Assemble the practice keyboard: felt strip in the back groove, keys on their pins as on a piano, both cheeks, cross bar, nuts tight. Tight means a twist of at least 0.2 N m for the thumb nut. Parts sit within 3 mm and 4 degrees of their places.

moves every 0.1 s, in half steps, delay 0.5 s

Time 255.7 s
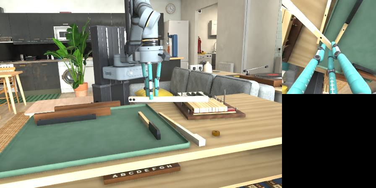C512 R511543460500600501488501401024e500448513

R527496509500464497500
R527494509501464499500
R524494509500464500500
R523494510500464500500
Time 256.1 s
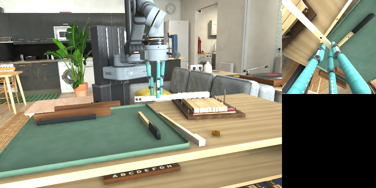C512 R517542463499600501521501402024e504447515

R526494513500462500500
R526494510500462500500
R524496509500464500500
R524496509500464500500
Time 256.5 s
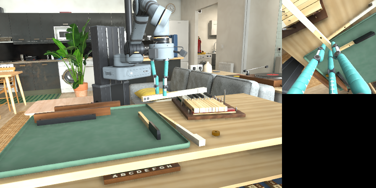C512 R523541465500600500547500412024e506446517

R527496512501464499500
R536494514501466499500
R547496517500466500500
R567498522500468500500
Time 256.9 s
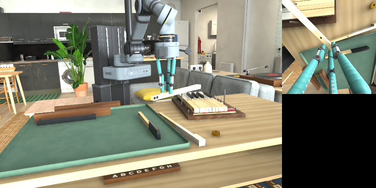C512 R528540467500600500568501427024e508445518

R582500527500472500500
R589500528500474500500
R590498529499474499500
R590498529499472499500
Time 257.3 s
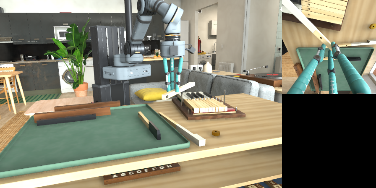C512 R536539470500600501587501450024e513446520

R586500528499472499500
R587502529501474499500
R589502531501474499500
R589502531500472500500
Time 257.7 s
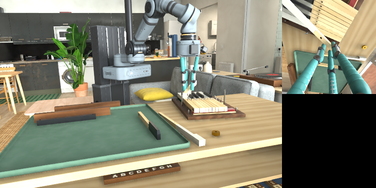C512 R555539476499600500595501470024e524449522

R585504529499474499500
R566508520499482499500
R544514511500490497500
R524522503501496499500
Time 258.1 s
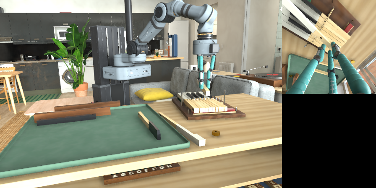C512 R574539482499600501600501490024e536456525

R513526498
R504528498
R500526500
R499518499
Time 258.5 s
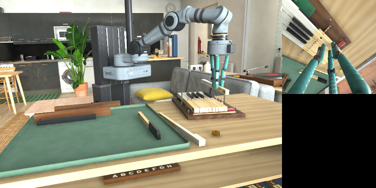C512 R588540486499600500600501504024e545464526

R498512496
hold
R500502500
hold
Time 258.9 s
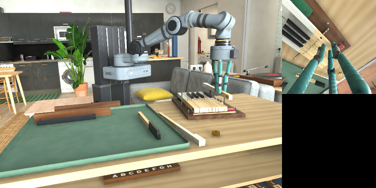C512 R591547487499600501600501505024e548470526

hold
hold
hold
R499502501
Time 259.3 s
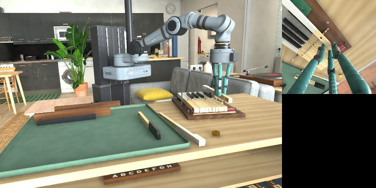C512 R591549486500600500600500505024e547470525

hold
R497502503
R497504503
R499504501
R500506500
R500506500
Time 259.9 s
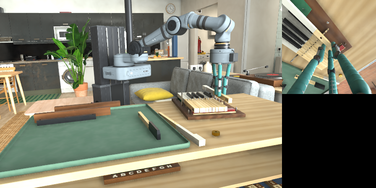C512 R590549486500600500600500505024e547469526

R500506500499500499500
R500506500
R500506500
R501504499
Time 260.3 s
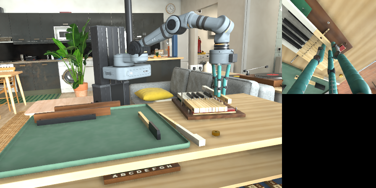C512 R590550487500600500600500505024e547469526

R501504499
R500502500
hold
hold
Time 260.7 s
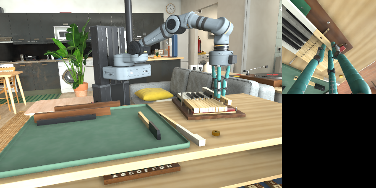C512 R590552487500600500600500505024e547468526

hold
R500502500
R501502501497500500500
R500504503494500500500
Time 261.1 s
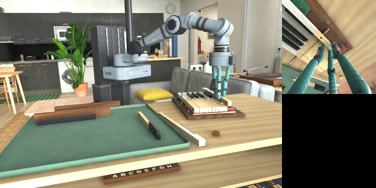C512 R590552486500600500600500505024e547469526

R500506503494500500500
R499506501
R500506500499500499500
R500506500
R500504500
R500504500
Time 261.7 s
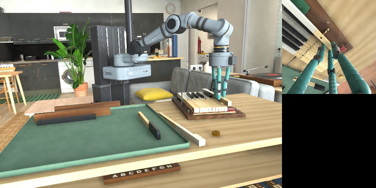C512 R590553487500600498600500505024e547467527

R500504500
R500504500
hold
R500504500
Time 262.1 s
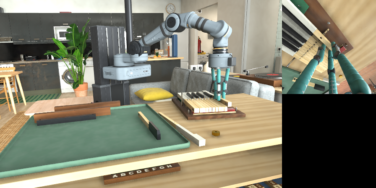C512 R590555487501600496600500505024e547466527

hold
R499502501
hold
hold
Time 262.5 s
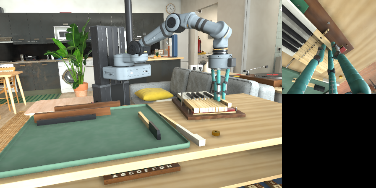C512 R590555487501600496600500505024e547466527

R500502500499500501515
R500502500499500501511
hold
hold
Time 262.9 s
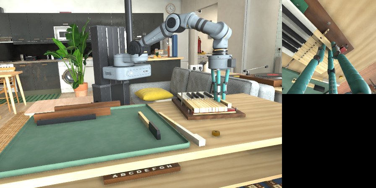C512 R590556487501600496600499505024e547466527

hold
hold
hold
hold
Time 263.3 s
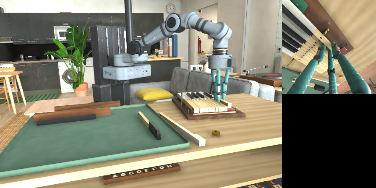C512 R590556487500600495600500505024e547466528

hold
hold
R500502500
hold
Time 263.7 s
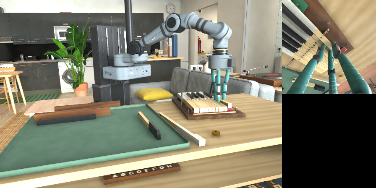C512 R590556487500600495600500505031e547466528

hold
R501496499
R500490497
R496484499
R484480496500504500500
R458486486503512500500
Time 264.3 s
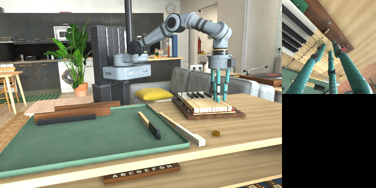C512 R590556487500600495600500505035e547466528

R430492476503520500500e450466478
R413492471503524500500
R409488475503524500500
R412490481503524500500
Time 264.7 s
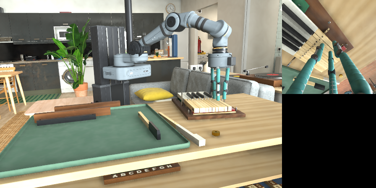C512 R589553487500600495600500505036e547465528

R412494481503524500500
R413494476503524500500
R414494472503524500500
R424492473504526501500
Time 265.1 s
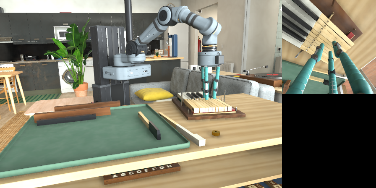C512 R571551481500600497599500488036e534456524

R437492474503528503500
R457496479501532501500
R473502485500536500500
R480502489500536500500
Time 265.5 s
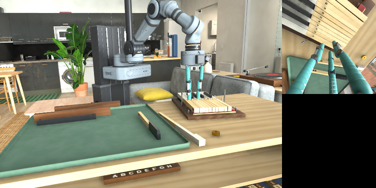C512 R552549476500600498595499470036e521449521

R480500489500536500500
R478500488499538501500
R480502489500538503500
R481502491501536501500
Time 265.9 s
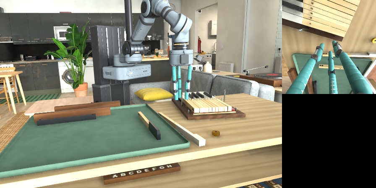C512 R542548472500600500587500450036e516448518

R481502488500536500500
R481504488499536499500
R483504489500538500500
R481502491500538500500
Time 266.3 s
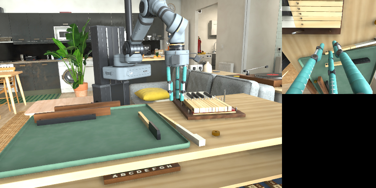C512 R537549470499600500567500426036e514448517

R481502491499536501500
R480502492500536500500
R480502492500536500500
R478500491500536500500
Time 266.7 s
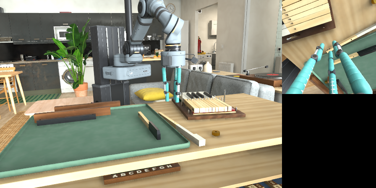C512 R533549468500600500546500411036e512449516

R480500489500536500500
R480502489500536500500
R478504491500538500500
R478502491499538501500
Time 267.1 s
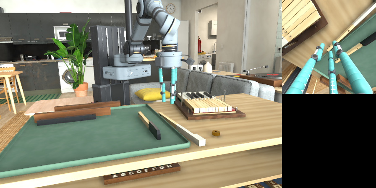C512 R529550466500600500520500402036e510449515

R480500492500536503500
R481502491500536500500
R481504491500536500500
R481502491500536500500
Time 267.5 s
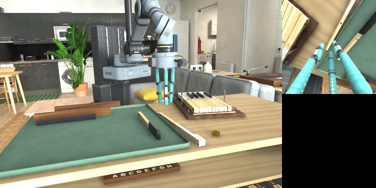C512 R524550463500600500488500401036e507450513

R481500491500536500500
R480502489500536500500
R478502488500536500500
R478502488500538500500
